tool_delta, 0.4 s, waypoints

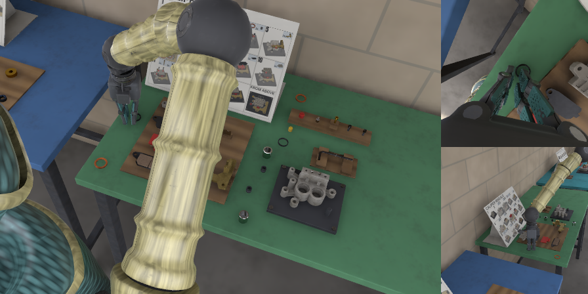R -202 940 849, 1 100 0, 100 -1 1, 12. Base. Camera 971, 5 78 62, 100 -7 0

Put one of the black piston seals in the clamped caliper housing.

R501500514500500500500 B500500499
